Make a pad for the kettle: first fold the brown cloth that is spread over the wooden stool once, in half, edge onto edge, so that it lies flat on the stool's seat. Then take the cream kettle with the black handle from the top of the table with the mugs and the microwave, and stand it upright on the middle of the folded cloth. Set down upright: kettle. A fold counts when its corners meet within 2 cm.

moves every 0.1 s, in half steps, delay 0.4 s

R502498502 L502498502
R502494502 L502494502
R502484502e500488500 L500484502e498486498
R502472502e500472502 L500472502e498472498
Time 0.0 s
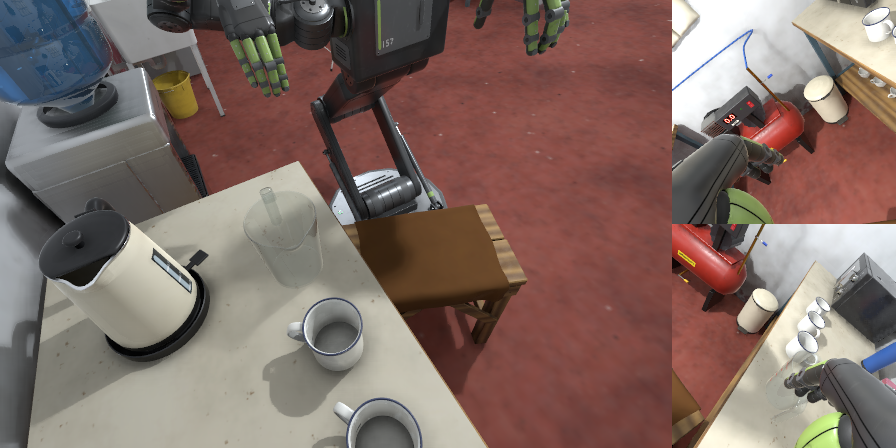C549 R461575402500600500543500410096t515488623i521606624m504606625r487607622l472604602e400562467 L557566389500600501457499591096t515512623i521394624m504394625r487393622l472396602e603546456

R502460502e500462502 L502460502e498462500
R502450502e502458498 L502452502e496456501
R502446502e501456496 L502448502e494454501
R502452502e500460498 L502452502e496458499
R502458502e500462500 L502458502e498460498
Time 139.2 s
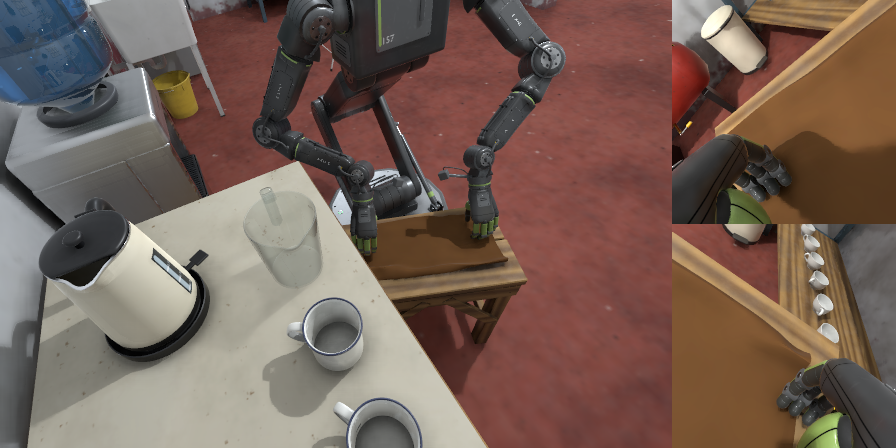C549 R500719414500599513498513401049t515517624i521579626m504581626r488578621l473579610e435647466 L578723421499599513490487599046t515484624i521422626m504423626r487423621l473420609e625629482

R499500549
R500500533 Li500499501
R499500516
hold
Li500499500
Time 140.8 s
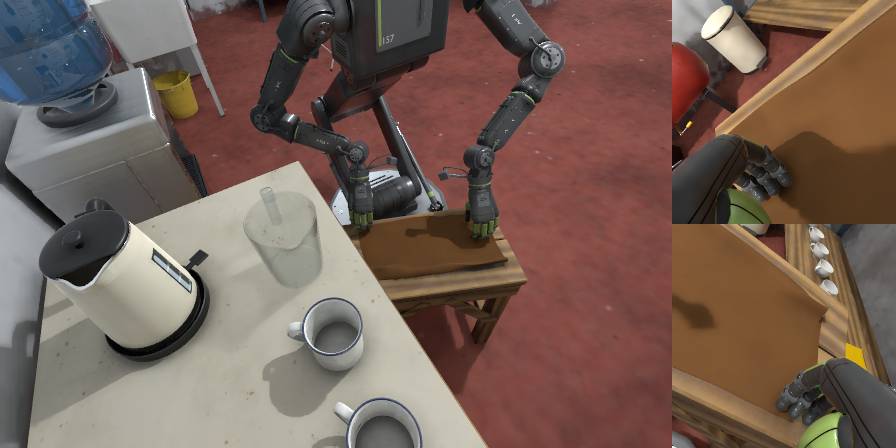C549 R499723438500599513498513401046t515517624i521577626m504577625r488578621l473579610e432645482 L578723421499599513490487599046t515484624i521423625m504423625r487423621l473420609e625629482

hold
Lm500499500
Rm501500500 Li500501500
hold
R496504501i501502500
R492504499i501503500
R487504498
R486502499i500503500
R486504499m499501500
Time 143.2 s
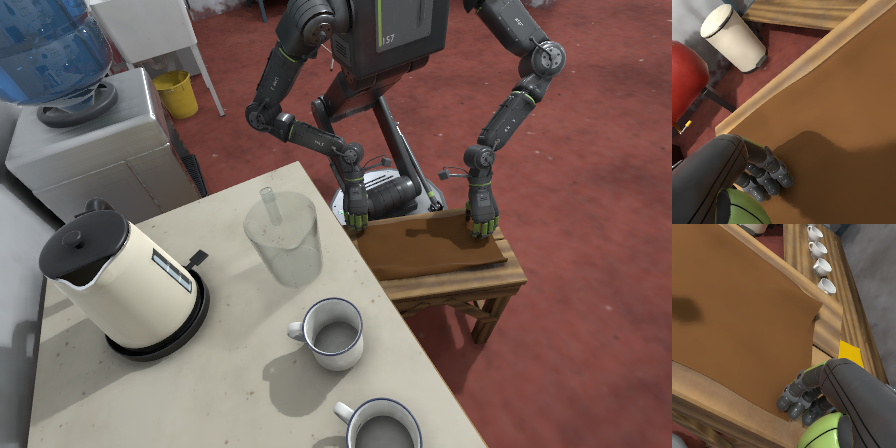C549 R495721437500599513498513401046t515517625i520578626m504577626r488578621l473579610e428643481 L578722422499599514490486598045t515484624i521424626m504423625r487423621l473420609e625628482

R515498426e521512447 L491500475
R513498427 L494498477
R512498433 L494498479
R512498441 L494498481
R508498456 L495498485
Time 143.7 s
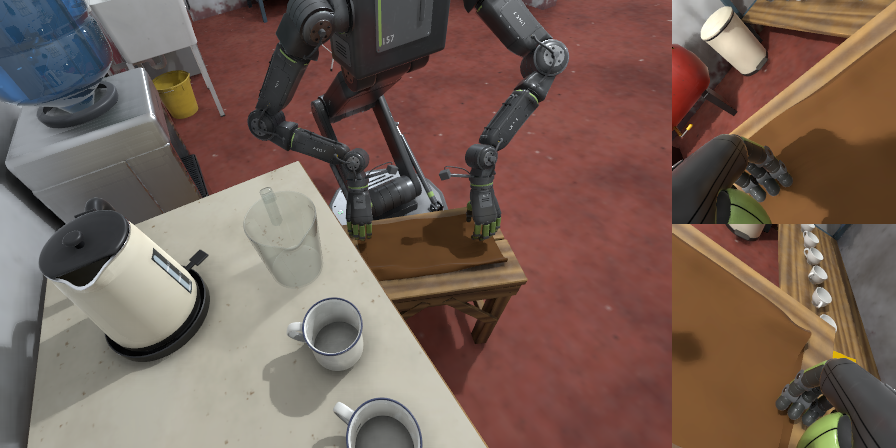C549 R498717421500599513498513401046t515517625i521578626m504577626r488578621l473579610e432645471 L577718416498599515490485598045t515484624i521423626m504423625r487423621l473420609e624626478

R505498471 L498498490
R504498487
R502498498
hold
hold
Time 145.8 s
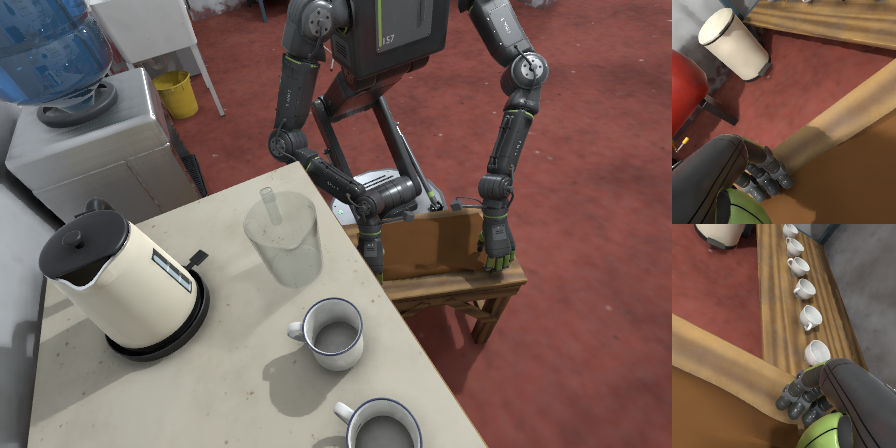C549 R503723383500600508490508401046t515517625i521577626m504577626r488578621l473579610e448650451 L580723392498599515490485598044t515484624i521425625m504423625r487423621l473420609e606627465

Ri500502500 L503504506i500494501
Li500494501m500498501
Ri499503500 Li500493501
R500500502
R500490502 Li500493501
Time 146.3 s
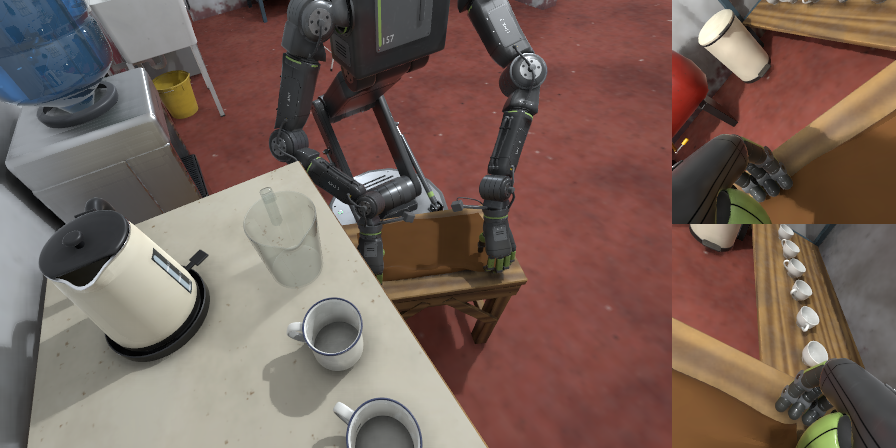C549 R503723382500600507489507401045t515517625i521575625m504577625r488578621l473579610e449650451 L580723391498599514490486598043t515484624i521426625m504424625r487423621l473420609e606627464

R500478502i500503500
R502466502495492505500i501500500 Li500493501m501498501
R507462503487484508500i501499500 Li500493501
R507474503491488506500 Li500492501
Ri500499500
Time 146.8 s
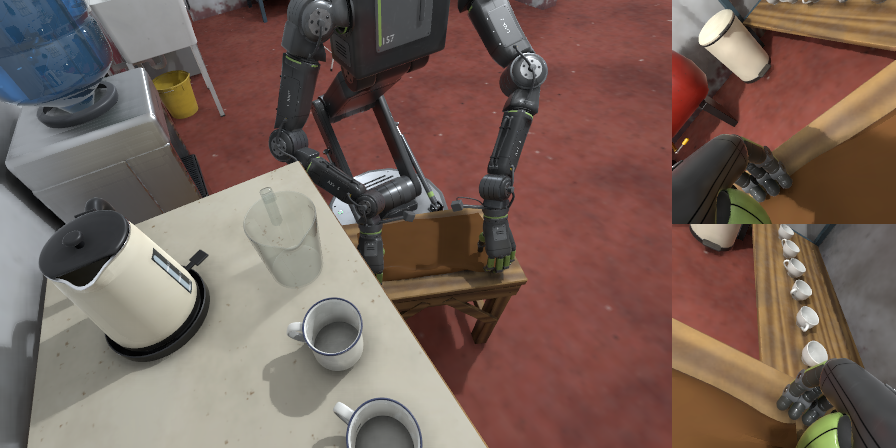C549 R503722383500600507489507401046t515517625i520578625m504577625r488578621l473579610e449650451 L580723391498599514490486598044t515484624i521425625m504424625r487423621l473420609e606627465

hold
Lm500499500
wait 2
R502498500 Li501493500m499499500
hold
R502500500 Lm499500500
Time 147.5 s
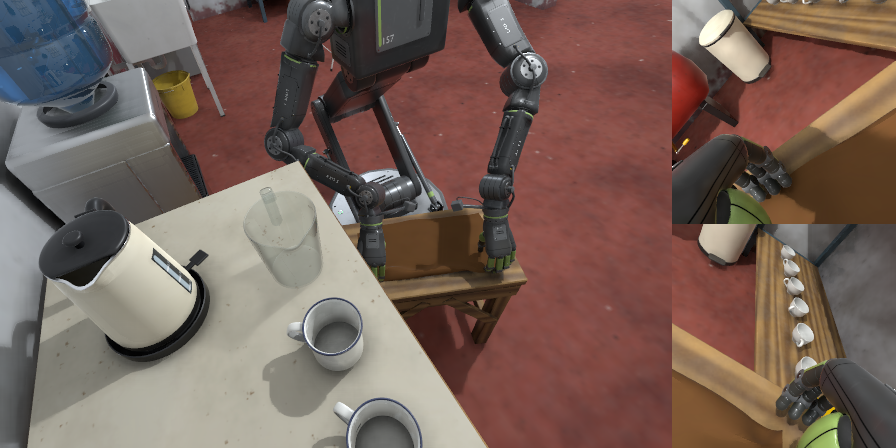C549 R504716383496600501497501400046t515517625i521577625m504577625r488578621l473579610e446649451 L580723391498599514490486599046t515484624i521423626m504422626r487423621l473420609e606627465

hold
R500498500
hold
R497498507496496503500t500512500i500488500m500489500r500489500l500490500
R495498517491488508500
R491498528486482511500t500512500i500488500m500489500r500489500l500491499 L503506506m500501500
R486498535482476511500t501509498i500495499m500498500l500495499 Li500494501
R484498537480474514500t500503500i500498500m500497500r500497500
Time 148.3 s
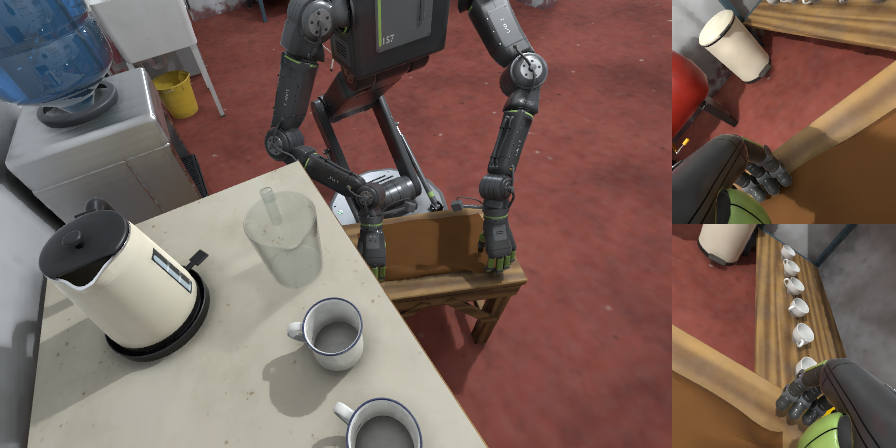C549 R504716383496600501497501400045t515517625i521577625m504576625r488577621l473579610e446649451 L580723391498599514490486599046t515484624i521423625m504422625r487423621l473420609e606627465

R484498537480474514500t501509497i500494498m500498499 Li500495501
R486504533482478513500t499498500i500500501m500498500
R490510524487484508500t500506498i500496499m500498499
R495516515493490505500t499495502i500503501m500500501e491496506
R497520507496494503500
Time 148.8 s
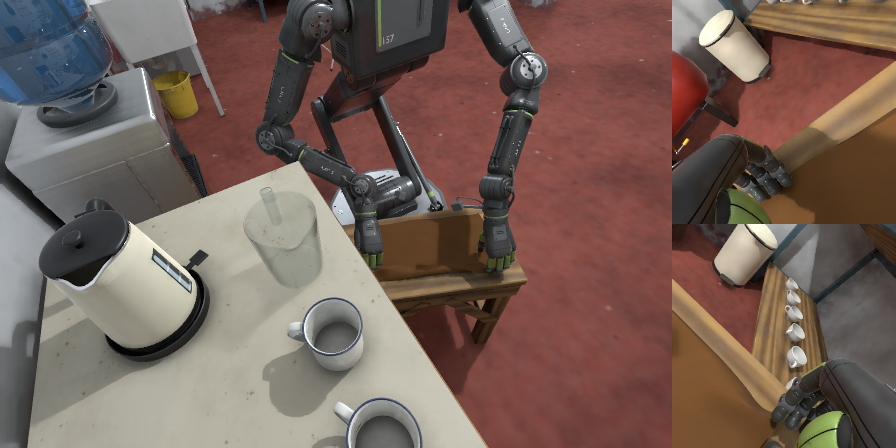C549 R500716390486598484518486403017t516532624i521563625m504565625r488564621l473567609e439648457 L580723391498599514490486599046t515484624i521423626m504423625r487423621l473420609e606627465

R500518502
R502512502
R502506500
hold
R502500500 Li500495500
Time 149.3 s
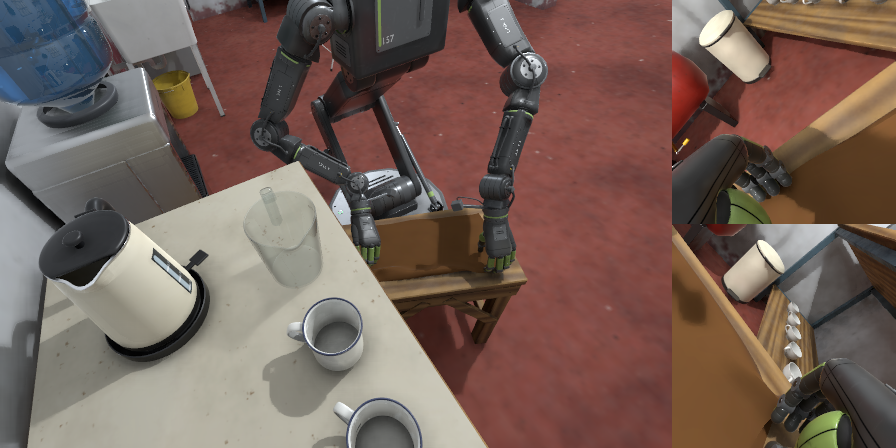C549 R497720394483595473530479407017t515531624i521563625m504563625r488564621l473566609e435646461 L580723391498599514490486599045t515484624i521423626m504423625r487423621l473420609e606627465

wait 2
R500502502 Li500496500
R501508504
R501508504
R502506502
R500504502
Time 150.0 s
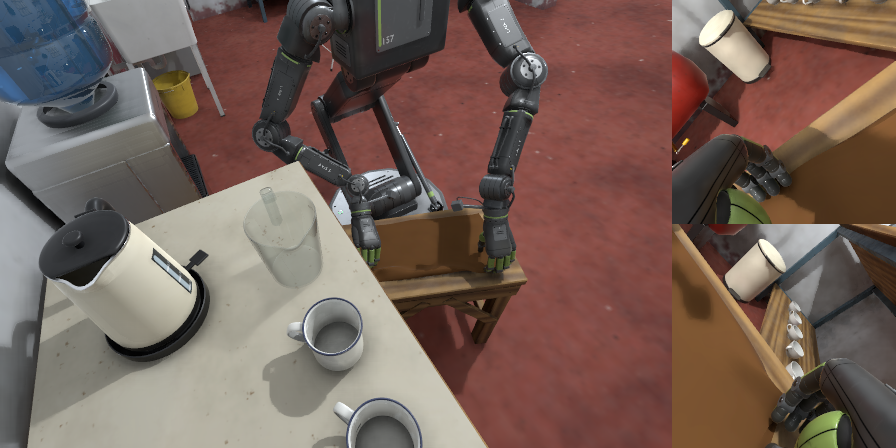C549 R497721394483595474530479407018t515531625i521563625m504563625r488564621l473566609e436647461 L580723391498599514490486599046t515484624i521423625m504423625r487423621l473420609e606627465

hold
Rt502499500 Li500497501
hold
R500502500t502493500i500505500m500505500r500505500l500505500 Lm501500500
R501502496504500501500t503478500i500517500m500515500r500515500l500515500
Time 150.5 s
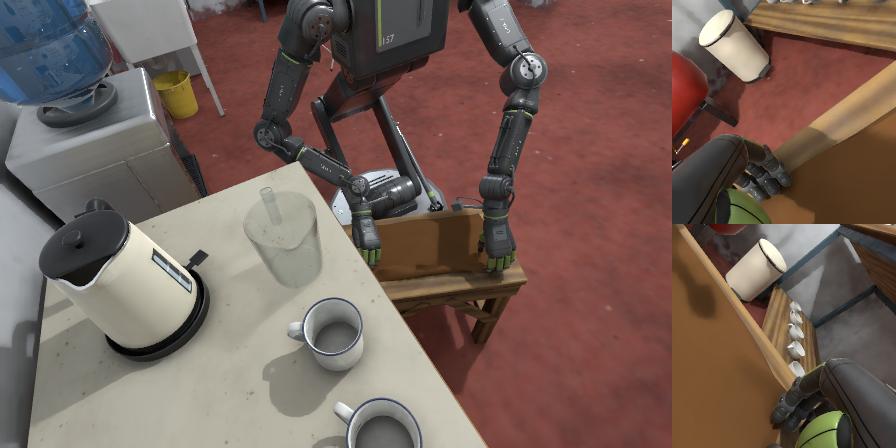C549 R498723395483595474530479407017t514531624i521563625m504563625r488564621l473566609e437647461 L580723391498599514490486599046t515484624i521422625m504423625r487423621l473420609e606627465

R503502493509500503500t503462498i500528500m500528500r500522501l499522500
R503502495509500504500t504454497i500532500m500527501r500530501l498528496 Li500497501
R502506498507500503500t505458495m500522500r500520500l500520495 Lm499500500
R500506498506500501500t503465491m500513499r500515499
R500504498504502501500t504479492
R501500496502500502500t501491495
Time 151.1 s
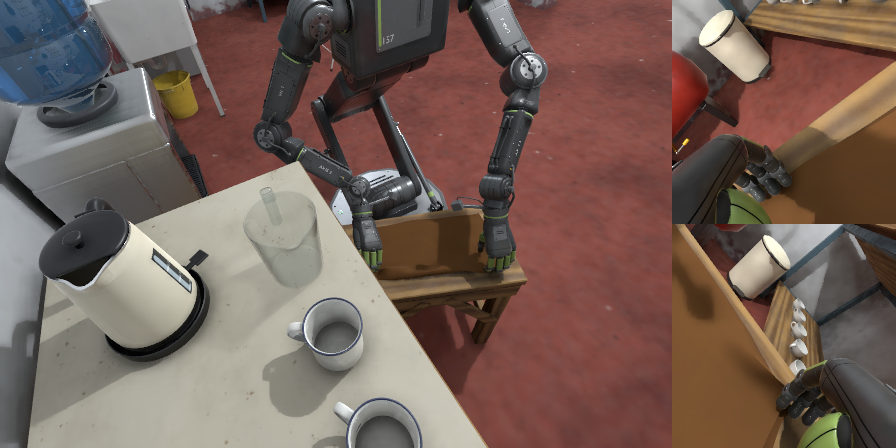C549 R498722394482596477530483406058t514512624i521585626m504584626r487582622l472585609e437647460 L580723391498599514490486599046t515484624i521423625m505423625r487423621l473420609e606627465

R503498495502500502500t499501500i500499500m500499500r500497500l500498501 Li501497500
R503500493502500502500t497521507i499494501m500496500r500495500l500496502
R503500493t498535510i499489502m500493500r500495500
R503500493502500500500t499535508i499488502m500493500r500497500 Li500497500
R501502494t501523505i500492500m500494500r500496500l500497501
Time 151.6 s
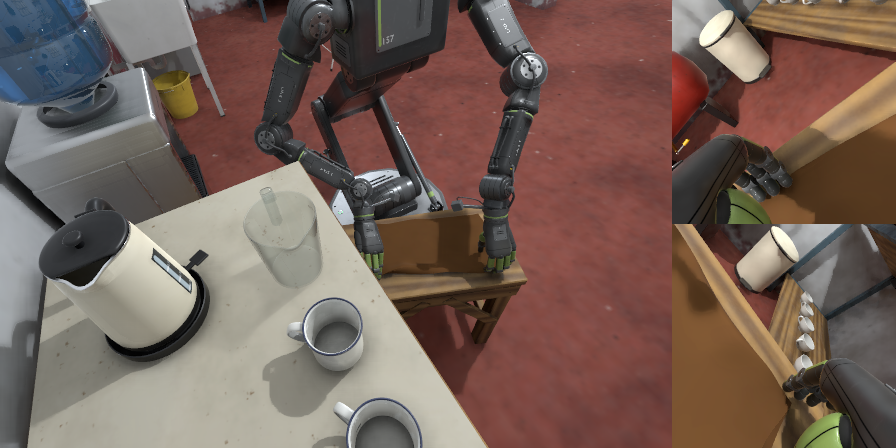C549 R498723393481596482530488405096t518473617i521601626m504602625r487602622l472600604e438647457 L580723391498599514490486599045t515484624i521423626m504423625r487423621l473420609e606627465

R501502494500500502500t502508502i500498499m500498500r500496500l500497501
R501502492500500502500t503499500i501503499r500496500l500497501
R503502491t502496499r500497500l500498501
R503500493500500500500t502495499i500504499
R503500495t502496499i500503499m500501500
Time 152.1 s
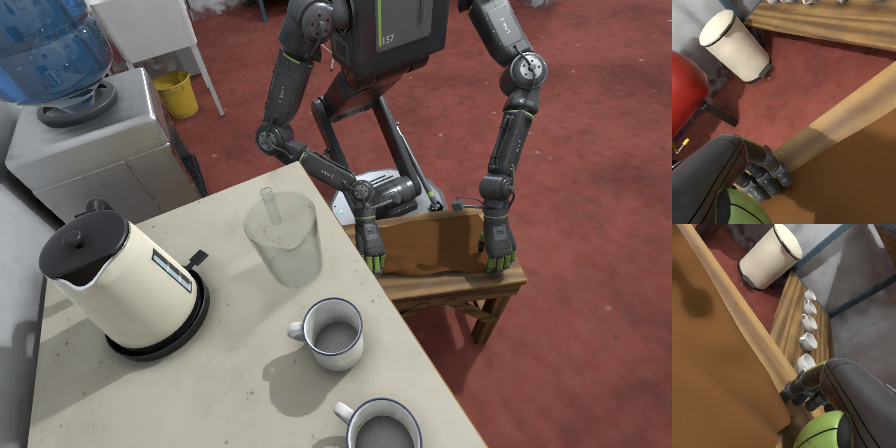C549 R499722391480597484530491405069t512506627i520587627m504593625r487594622l472595607e439647455 L581723391498599514490486599046t515484624i521423625m504423625r487423621l473420609e606627465

R503500495500500500500t502496499r500499500 Li499498500
R503500493t502492498i500509499m500508500r500510500l500509496
R503500493500500500500t502492498i500508500
R503500495t502493499r500509500 Li500498501
R503500495502500500500t502495499 Lm501499500
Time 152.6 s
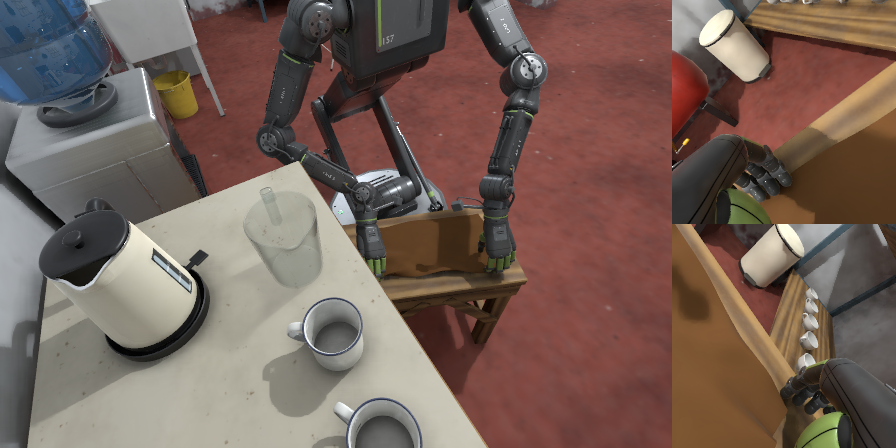C549 R499723389479597485530492405079t513499626i521593626m504593625r488591622l472592608e440647454 L580723391498599514490486599045t515484624i521423625m504423625r487423621l473420609e606627465

R503500493
R501500494
R501500494t501501500
R503500493t500503501
hold
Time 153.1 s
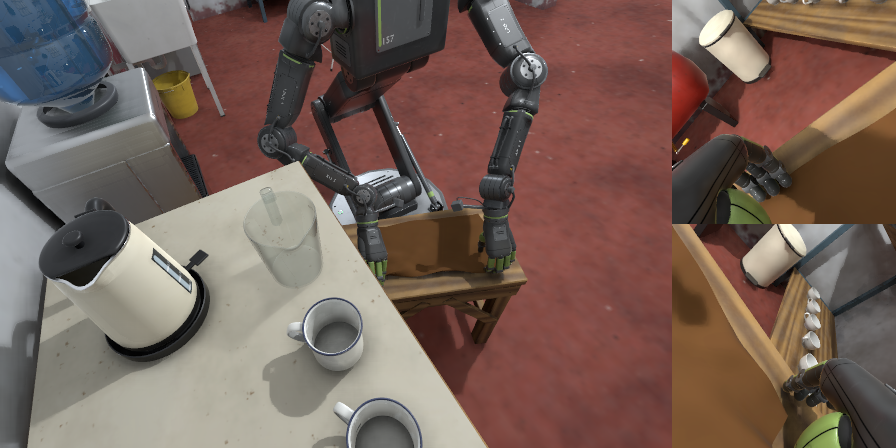C549 R500723388479597487530494405096t515489623i521601626m504601625r487601622l472601604e441648453 L580723391498599514490486599045t515484624i521423625m504423625r487423621l473420609e606627465

R502500498500500500500t500505502
hold
Rt501505502
Rt501505502
Rt501505502
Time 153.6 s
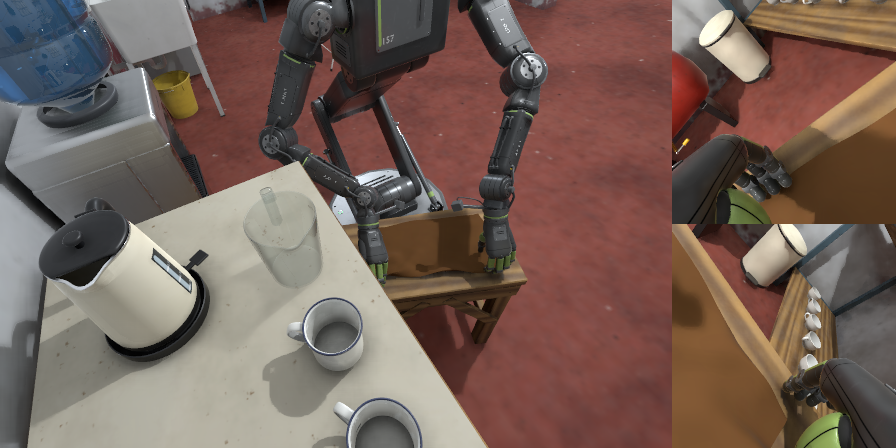C549 R500723386479597487530494405096t515488623i521601626m504601625r487602622l472601604e442648452 L580723391498599514490486599046t515484624i521423625m505423625r487423621l473420609e606627465

Lt500501500i500496500m499499500r500498500l500499500
R500484500t501505502 L503492506t500513500i500482499m499487500r500487500l500491500
R500462500 L503468506t500517500i500475498m500483500r500483500l500487499
R504450520500504498500t500501500 L498452523500500500500i500481499e553472511
R507450552501510496500t500498500 L494450556496500501500i500496500e572476530
R508464576503516491500 L493464585492500499500i500505501l500496499e572492552
R510478590502520489500 L491478597492500499500e562506564
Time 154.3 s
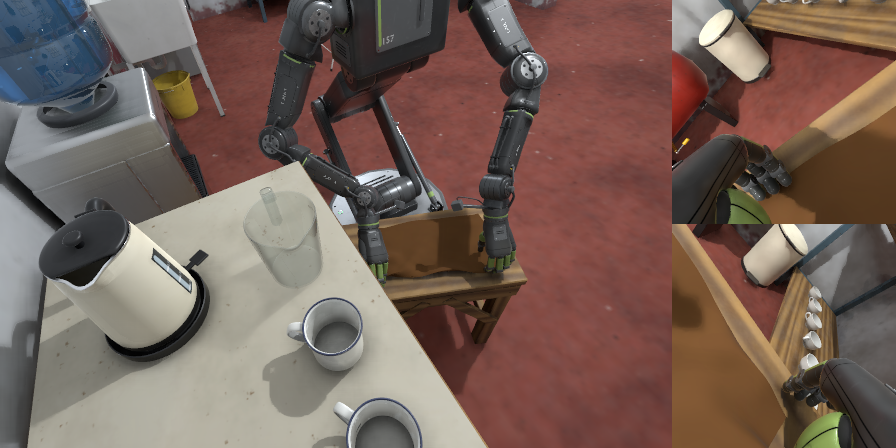C549 R500722386479597488530494405093t515494625i521601626m504601625r487602622l472601604e442647451 L581722392498599515490485598052t515486625i521418626m504420625r487419622l472418609e607626465

R511488594502520489500 L488488602492500499500e550514566
R511490594502520489500t500499500 L488490602492500499500e543516568
R510490590503518491500 L487490598492500499500e534514565
R511492581504516491500 L490492589492500499500e527514560
R508494566503514493500 L493496572494500499500e519512549
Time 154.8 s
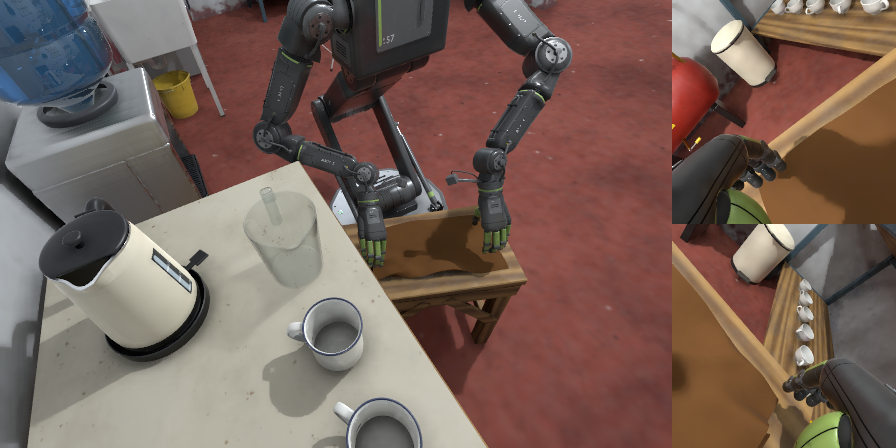C549 R502712401484598491519494402093t515493625i521601626m504601625r487602622l472601604e437647460 L579712407499600510490490599080t515501624i521405625m504406625r487406621l472405607e624623475

R505496548501510496500 L493498554
R503498528501506496500 L495498531500500500500
R502500510 L498498513500500500500
hold
hold
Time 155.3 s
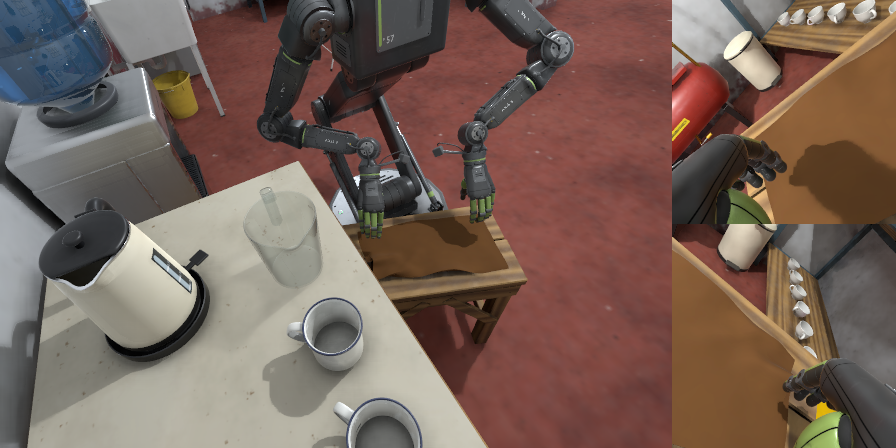C549 R505710424491599495503495400094t515493624i521601626m504601625r487602622l472601604e437649476 L576710431500600501490499599080t515501624i521405625m504406625r487406621l473406607e633627492

hold
hold
L500500498
L500502498
hold
